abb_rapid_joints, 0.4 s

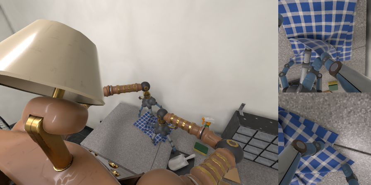R joints 37 83 -100 107 -106 83 102, 662 -117 936, 9 -5 -99, -86 50 -10, 70, tips 0 -14 179, 148 0 155, 0 76 178, -148 0 155. L joints 27 86 -87 81 94 -79 -102, 781 21 1045, 1 -26 -97, 91 41 -10, 0, tips 0 1 180, 116 0 177, 1 -16 180, -116 0 177. Torso joints 366. Camera -27 -231 1837, 75 35 -55, 43 -90 1
T_ROB_R: MoveAbsJ [37.2,82.8,-100.0,106.9,-106.0,83.5,101.8], vmax, fine, tool0;
T_ROB_R: g_MoveTo 70.3;
T_ROB_R: Set_thumb [0.0,-14.1,179.1];
T_ROB_R: Set_index [148.2,0.0,155.2];
T_ROB_R: Set_middle [-0.1,75.8,178.4];
T_ROB_R: Set_ring [-148.3,0.0,155.2];
T_ROB_L: MoveAbsJ [26.8,85.5,-87.2,81.2,93.6,-79.5,-101.6], vmax, fine, tool0;
T_ROB_L: g_MoveTo 0.0;
T_ROB_L: Set_thumb [0.0,1.2,179.7];
T_ROB_L: Set_index [115.8,0.0,177.3];
T_ROB_L: Set_middle [0.8,-16.3,180.4];
T_ROB_L: Set_ring [-115.8,0.0,177.1];
Set_torso [365.7];

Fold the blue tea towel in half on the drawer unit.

T_ROB_R: MoveAbsJ [37.2,83.3,-99.6,107.2,-105.7,83.8,101.9], vmax, fine, tool0;
T_ROB_R: g_MoveTo 72.3;
T_ROB_R: Set_thumb [0.0,-14.4,179.2];
T_ROB_R: Set_index [148.0,0.0,155.4];
T_ROB_R: Set_middle [0.2,77.4,178.6];
T_ROB_R: Set_ring [-148.0,0.0,155.4];
T_ROB_L: Set_thumb [0.0,-27.7,160.3];
T_ROB_L: Set_index [115.4,0.0,177.4];
T_ROB_L: Set_middle [0.1,24.1,150.2];
T_ROB_L: Set_ring [-116.2,0.0,176.9];
